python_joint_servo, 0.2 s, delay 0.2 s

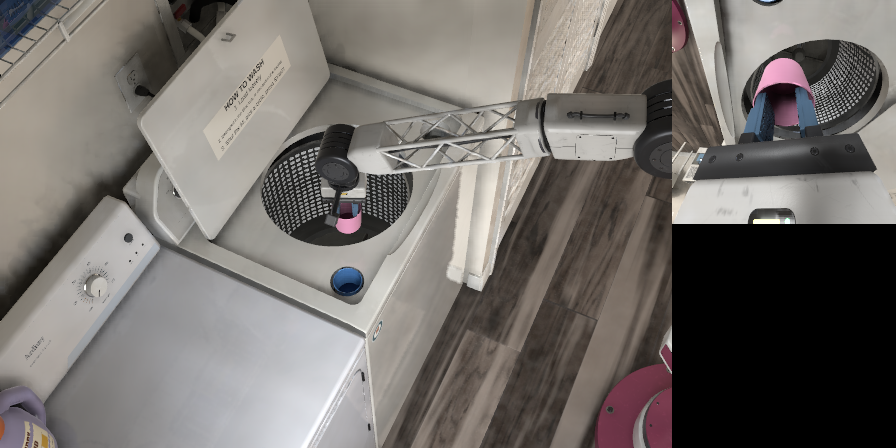R joints -60 26 20 66 0 67 80, 537 882 120, 0 1 -100, 36 93 1, 29. Camera -420 1085 1497, 55 -10 -83, -29 -95 -8
arm.servo_j([-1.040, 0.457, 0.343, 1.159, 0.001, 1.176, 1.404])
arm.gripper.move(0.029)

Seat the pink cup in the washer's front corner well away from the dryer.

arm.servo_j([-0.944, 0.394, 0.367, 1.229, 0.001, 1.150, 1.218])
arm.gripper.move(0.034)
